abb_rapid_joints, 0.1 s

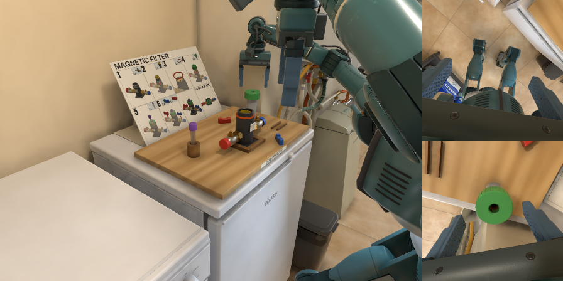R joints 130 73 -109 71 -86 113 -94, 410 -557 155, 0 0 -100, 100 0 0, 82. L joints 136 22 -84 82 133 -115 73, 345 75 331, 0 0 -100, 0 -100 0, 110. Torso joints 255. Base. Camera 391 572 474, 14 -88 -45, -99 -16 0
T_ROB_R: MoveAbsJ [130.3,73.4,-108.9,71.1,-85.8,112.5,-93.6], vmax, fine, tool0;
T_ROB_R: g_MoveTo 81.8;
T_ROB_L: MoveAbsJ [136.2,21.6,-83.9,82.1,133.1,-115.2,73.1], vmax, fine, tool0;
T_ROB_L: g_MoveTo 110.0;
Set_torso [254.7];
Set_base [0.0,0.0,0.0];

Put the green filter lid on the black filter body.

T_ROB_R: MoveAbsJ [129.5,74.0,-109.0,71.5,-86.0,111.7,-93.7], vmax, fine, tool0;
Set_base [-0.2,0.0,0.0];
